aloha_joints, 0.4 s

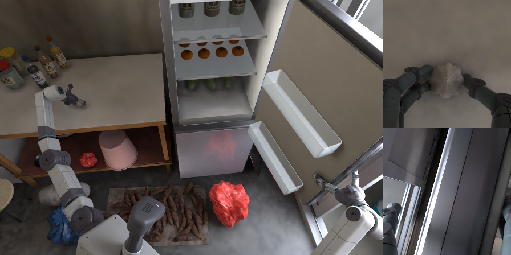R joints 130 46 -52 48 106 -71 -146, 928 -440 256, 71 60 -36, -70 65 -30, 126, tips 0 -75 146, 12 74 147, -12 74 147. L joints 132 81 -73 28 -101 79 -120, 589 922 23, 44 22 -87, 44 -90 0, 38, tips 0 28 146, 12 -28 148, -12 -26 147. Torso joints 6. Camera 241 -262 1167, 45 37 -81, 63 -78 0
[2.309, 1.421, -1.266, 0.489, -1.755, 1.377, -2.087, 0.30, 0.000, 0.028, 0.146, 0.012, -0.028, 0.148, -0.012, -0.026, 0.147, 2.272, 0.796, -0.916, 0.845, 1.853, -1.237, -2.545, 1.00, 0.000, -0.075, 0.146, 0.012, 0.074, 0.147, -0.012, 0.074, 0.147, 0.006]

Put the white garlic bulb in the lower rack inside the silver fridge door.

[2.345, 1.411, -1.259, 0.479, -1.792, 1.399, -2.089, 0.16, 0.000, 0.014, 0.141, 0.012, -0.015, 0.143, -0.012, -0.016, 0.144, 2.271, 0.796, -0.915, 0.845, 1.854, -1.237, -2.545, 1.00, 0.000, -0.075, 0.146, 0.012, 0.074, 0.147, -0.012, 0.074, 0.147, 0.006]
